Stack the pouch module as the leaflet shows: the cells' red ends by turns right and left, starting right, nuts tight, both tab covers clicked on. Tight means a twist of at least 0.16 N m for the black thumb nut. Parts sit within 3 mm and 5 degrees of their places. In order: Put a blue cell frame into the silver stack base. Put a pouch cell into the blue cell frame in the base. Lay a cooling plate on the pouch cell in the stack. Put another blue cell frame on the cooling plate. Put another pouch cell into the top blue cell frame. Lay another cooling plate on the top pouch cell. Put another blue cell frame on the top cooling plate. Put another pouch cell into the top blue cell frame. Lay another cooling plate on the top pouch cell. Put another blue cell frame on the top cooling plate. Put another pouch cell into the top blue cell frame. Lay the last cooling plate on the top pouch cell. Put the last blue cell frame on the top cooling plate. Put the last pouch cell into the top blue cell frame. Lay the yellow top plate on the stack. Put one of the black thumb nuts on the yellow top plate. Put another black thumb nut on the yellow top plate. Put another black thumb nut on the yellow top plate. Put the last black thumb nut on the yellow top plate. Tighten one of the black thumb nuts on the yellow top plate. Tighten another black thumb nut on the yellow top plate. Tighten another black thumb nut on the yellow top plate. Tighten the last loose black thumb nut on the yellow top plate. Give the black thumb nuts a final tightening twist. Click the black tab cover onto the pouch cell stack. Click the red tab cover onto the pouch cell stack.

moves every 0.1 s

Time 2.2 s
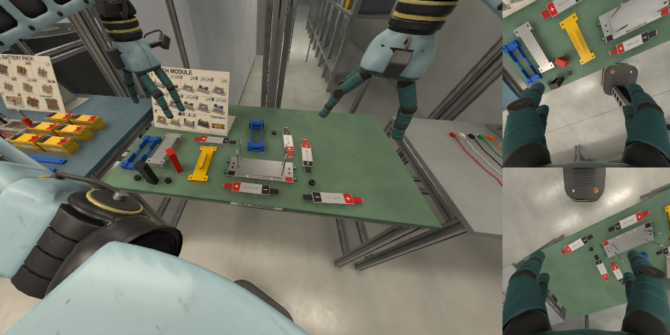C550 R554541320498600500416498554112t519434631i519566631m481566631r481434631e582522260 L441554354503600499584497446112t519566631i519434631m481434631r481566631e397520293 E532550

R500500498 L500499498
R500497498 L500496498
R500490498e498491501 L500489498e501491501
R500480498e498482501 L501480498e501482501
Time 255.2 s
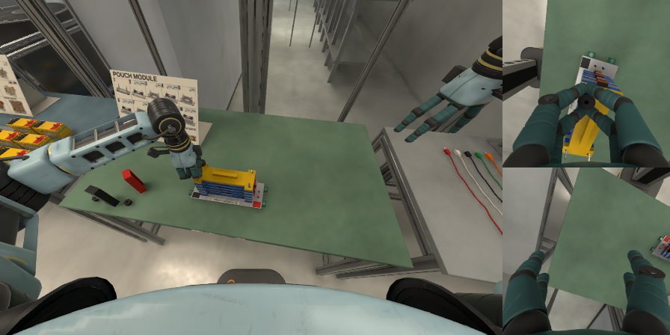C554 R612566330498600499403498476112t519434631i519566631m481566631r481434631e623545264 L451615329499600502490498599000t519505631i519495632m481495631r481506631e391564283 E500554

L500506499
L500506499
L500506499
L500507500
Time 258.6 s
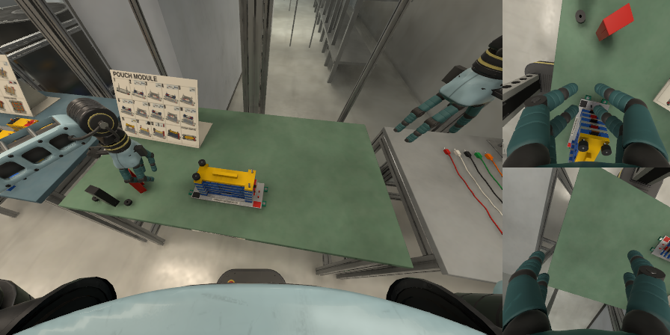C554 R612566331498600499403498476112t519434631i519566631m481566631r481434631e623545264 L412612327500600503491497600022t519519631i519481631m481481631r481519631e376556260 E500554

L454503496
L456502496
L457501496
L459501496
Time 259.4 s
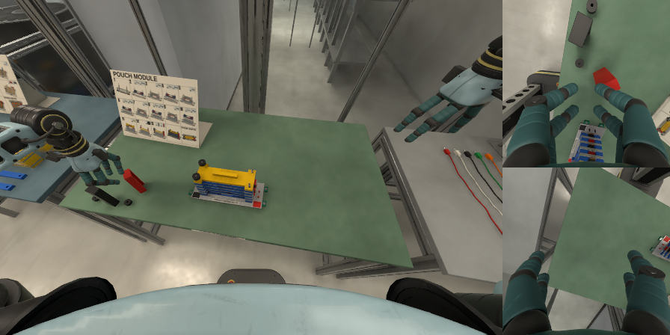C554 R612566331498600499403498476112t519434631i519566631m481566631r481434631e623545264 L384614325500600502491498600022t519519631i519481631m481481631r481519631e373551250 E500554

L455503496
L455504496
L456504497
L457504498
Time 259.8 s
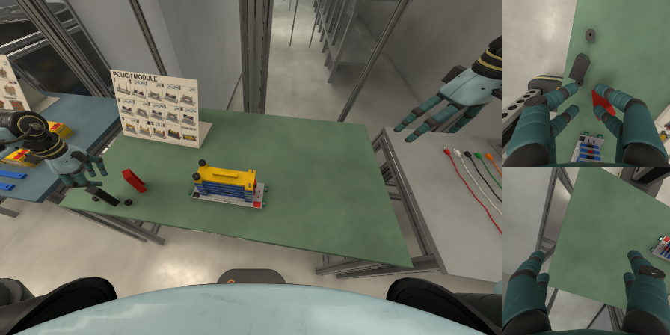C554 R613565331498600499403498476112t519434631i519566631m481566631r481434631e623545264 L369616325500600502491498600022t519519631i519481631m481481631r481519631e373551248 E500554

L458504498
L458503498
L459503497
L459503497
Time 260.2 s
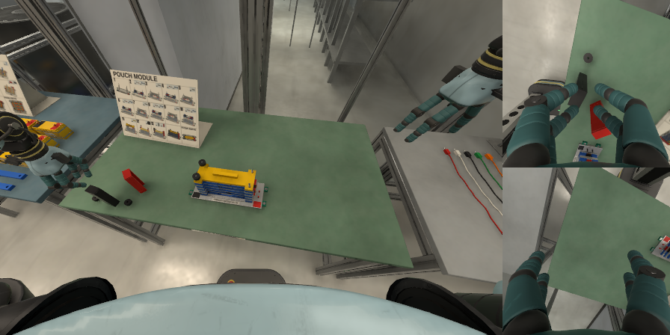C554 R613565331498600499403498476112t519434631i519566631m481566631r481434631e623545264 L355617324500600502491498600022t519519631i519481631m481481631r481519631e374551249 E500554

L464511497
L471522497
L480536497
L488549497
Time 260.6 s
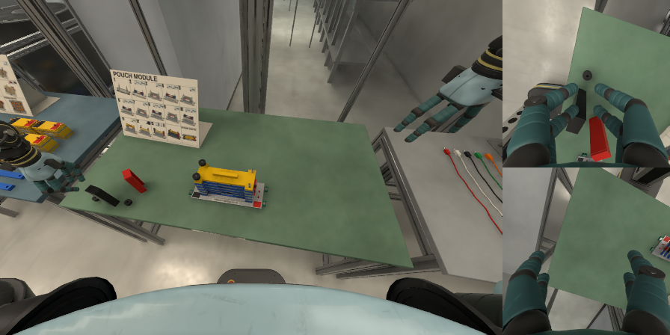C554 R613565331498600499403498476112t519434631i519566631m481566631r481434631e623545264 L346625324500600502491498600022t519519631i519481631m481481631r481519631e374554253 E500554

L494552498
L498544499
L500530499
L501516499
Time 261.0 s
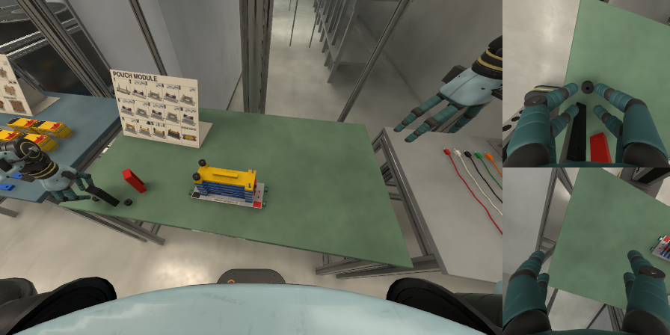C554 R613565331499600499403498476112t519434631i519566631m481566631r481434631e623545264 L345638323500600502491498600022t519519631i519481631m481481631r481519631e376559256 E500554

hold
hold
hold
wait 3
L502499499
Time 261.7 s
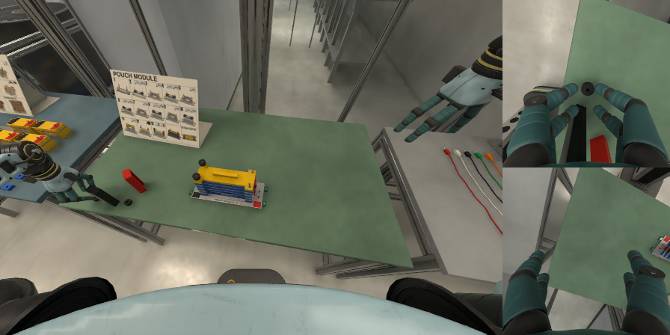C554 R613565331499600499403498476112t519434631i519566631m481566631r481434631e623545264 L345639323499600502491498600022t519519631i519481631m481481631r481519631e376559256 E500554

hold
hold
hold
L501507500
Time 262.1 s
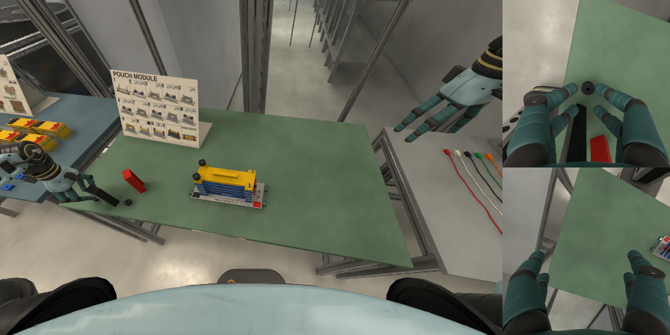C554 R613565331499600499403498476112t519434631i519566631m481566631r481434631e623545264 L345639323499600502491497600022t519519631i519481631m481481631r481519631e376559256 E500554

L502515501e503504509
L502523502
L502525501
L501522500
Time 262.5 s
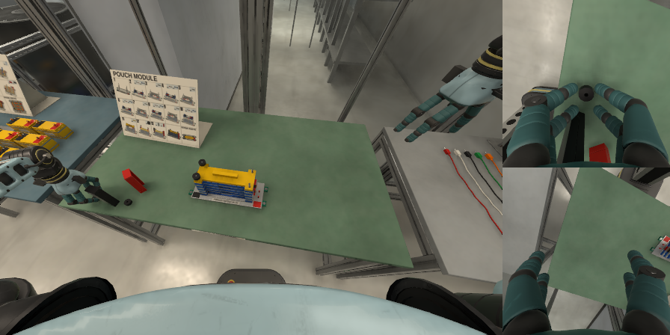C554 R613565331499600499403498476112t519434631i519566631m481566631r481434631e623545264 L346647324500600502491498600022t519519631i519481631m481481631r481519631e377561259 E500554

L501518499
L500511499
hold
hold
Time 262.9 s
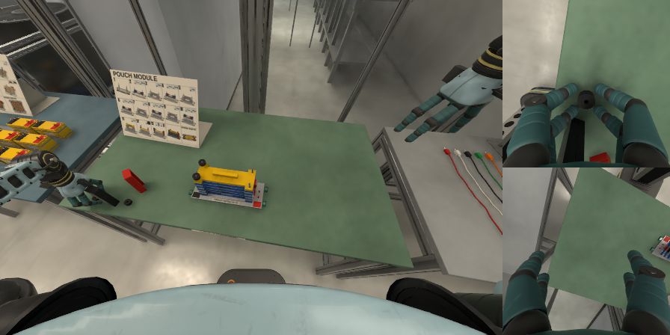C554 R613565331499600499403498476112t519434631i519566631m481566631r481434631e623545264 L346650324499600502491498600022t519519631i519481631m481481631r481519631e378563261 E500554

Lt500496500i500505500m500505500r500495500
hold
Lt500496500i500505500
Lt500496500i500505500m500505500r500495500
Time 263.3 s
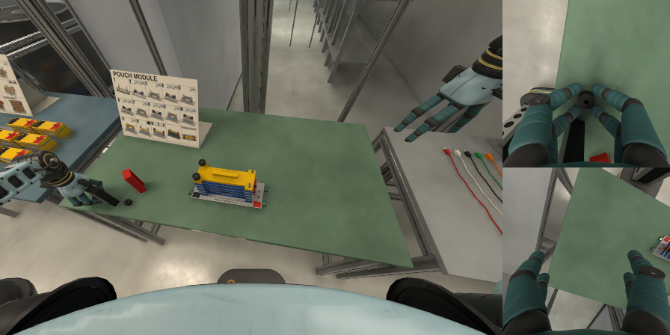C554 R613565331499600499403498476112t519434631i519566631m481566631r481434631e623545264 L346650324499600502491498600013t519515631i519485631m481485631r481514631e378563261 E500554

Lt500496500i500505500m500505500r500495500
Lt500496500i500505500
Lt500496500i500505500m500505500r500495500
Lt500496500i500505500m500505500r500495500
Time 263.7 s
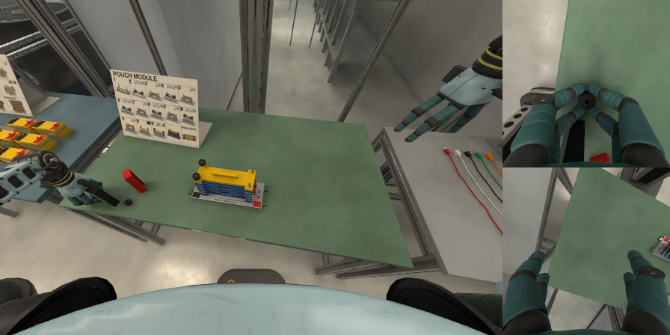C554 R613565331499600499403498476112t519434631i519566631m481566631r481434631e623545264 L346650324499600502491498600003t519510631i519491631m481491631r481509631e378563261 E500554

Lt500496500i500505500m500505500r500495500
Lt500496500i500501500m500504500r500496500
Lt500498499i500505498m500504498r500495498
Lt500493497i500512495m500511495r500488495
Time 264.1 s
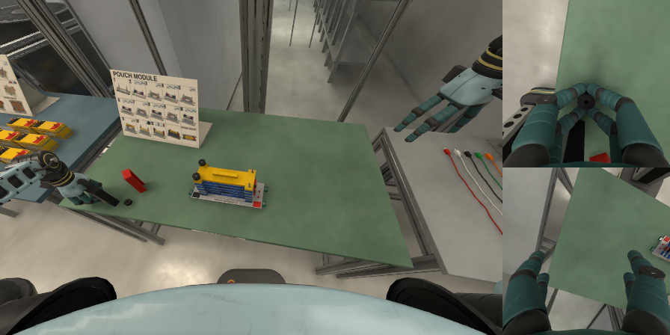C554 R613565331499600499403498476112t519434631i519566631m481566631r481434631e623545264 L346650324499600502491498600000t519507631i519493631m481493631r481507631e378563261 E500554

Lt500489495i500519491m500517491r500482491
Lt500489495i500518491m500518491r500482491
hold
Lm500517491r500484491
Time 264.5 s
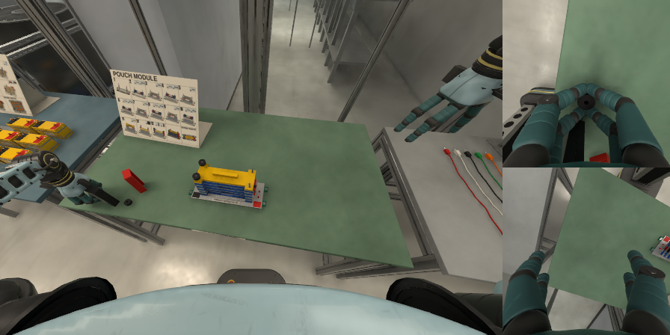C554 R613565331499600499403498476112t519434631i519566631m481566631r481434631e623545264 L346650324499600502491497600000t519506630i519495631m481494631r481505631e378563261 E500554

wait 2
L501486499
L502471499
L502450498
L504436497
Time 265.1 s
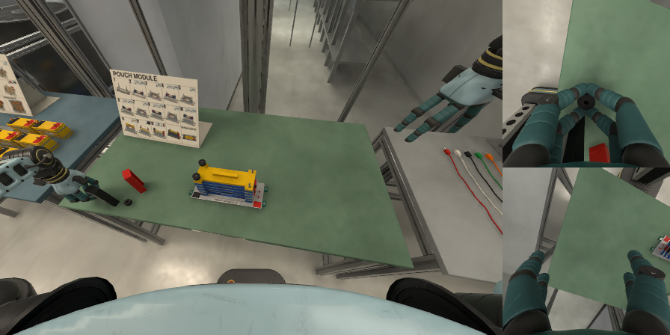C554 R613565331499600499403498476112t519434631i519566631m481566631r481434631e623545264 L346643324499600503491497600000t519506630i519495631m481494631r481505631e377560258 E500554

L507432497
L513436498
L522451499
L531466500
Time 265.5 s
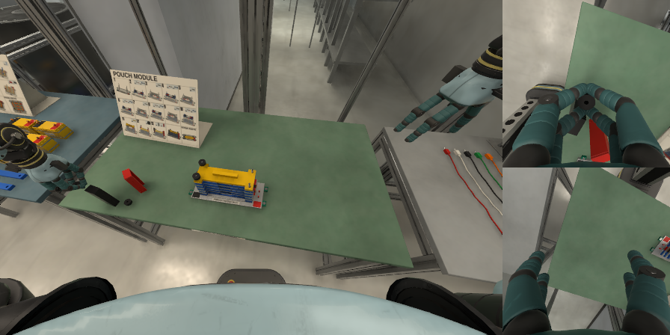C554 R613565331499600499403498476112t519434631i519566631m481566631r481434631e623545264 L349623324499600503491497600000t519506630i519495631m481494631r481505631e374553251 E500554

L541480501
L547489503
L552493504500499499500
L553495505
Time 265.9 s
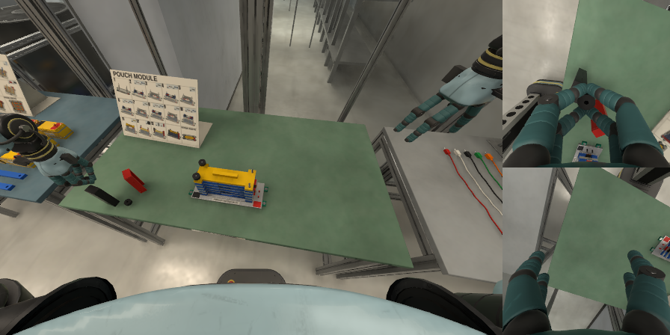C554 R613565331499600499403498476112t519434631i519566631m481566631r481434631e623545264 L363617325498600503490497599000t519506630i519495631m481494631r481505631e373551249 E500554

L553495505
L552496504
L552495504
L552495503
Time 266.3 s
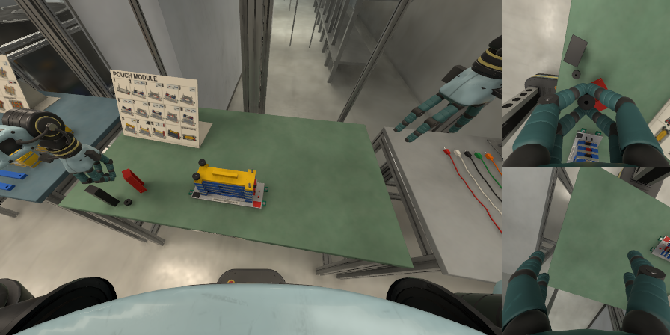C554 R612565331499600499403498476112t519434631i519566631m481566631r481434631e623545264 L380616327499600503490497599000t519506630i519495631m481494631r481505631e374552250 E500554

L552495503
L551496502
L550496503
L550496503
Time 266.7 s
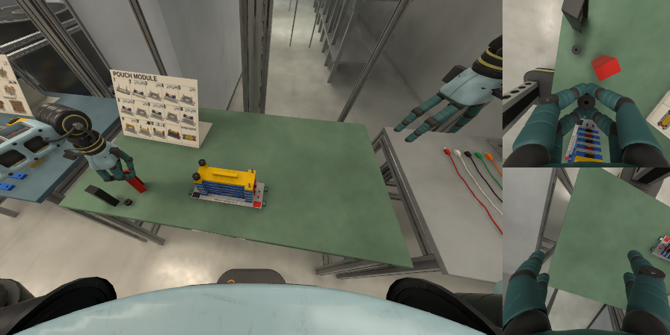C554 R612565331499600499403498476112t519434631i519566631m481566631r481434631e623545264 L397615328499600503490497599000t519506630i519495631m481494631r481505631e375554255 E500554

L551496504
L551497504500499500500e509506526
L552496503e511506528
L553496503e513509529
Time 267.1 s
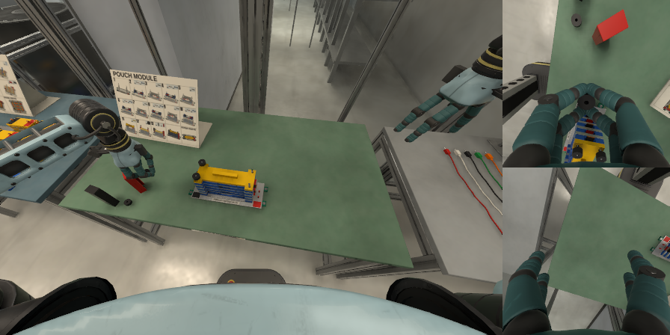C554 R612565331499600499403498476112t519434631i519566631m481566631r481434631e623545264 L414614330498600503489497599000t519506630i519495631m481494631r481505631e377556262 E500554

L552495502e515509530
L550496502
L551495502
L553495503
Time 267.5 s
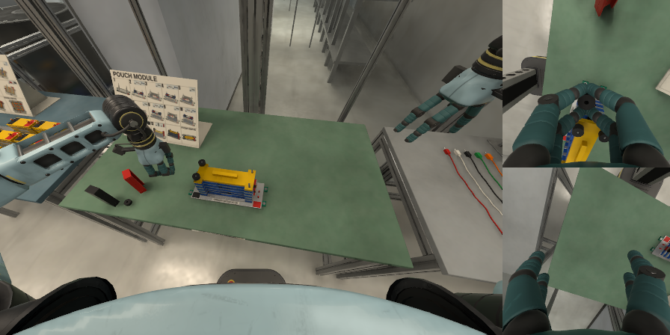C554 R612566331499600499403498476112t519434631i519566631m481566631r481434631e623545264 L431613331498600503489497599000t519506630i519495631m481494631r481505631e382559272 E500554

L553495504
L552496505
L551497504
L550497503500500499500
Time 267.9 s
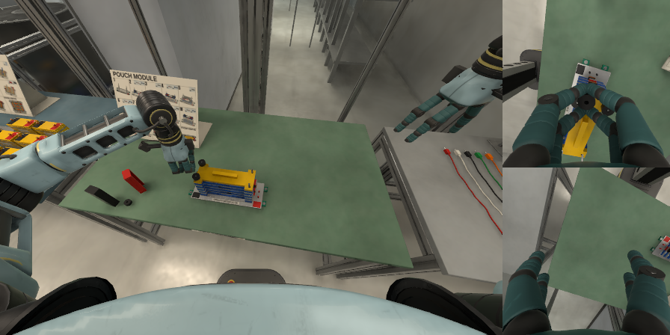C554 R612566330499600499403498476112t519434631i519566631m481566631r481434631e623545264 L448611332498600503489497599000t519506630i519495631m481494631r481505631e391562283 E500554

L550497502
L550498502
L552499503
L553499505
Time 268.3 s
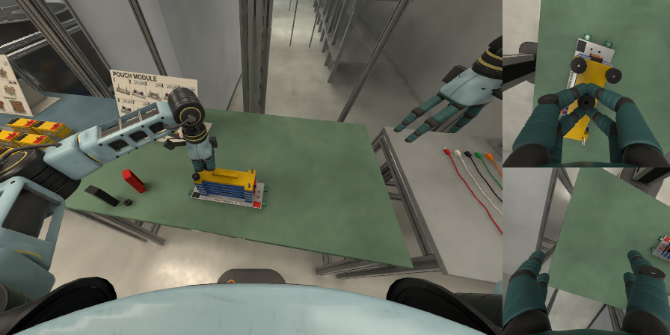C554 R612566330499600499403498476112t519434631i519566631m481566631r481434631e623545264 L465611334499600502489498599000t519506630i519495631m481494631r481505631e402564293 E500554

L553499504
L551498502
L550498501
L548498501501499499500
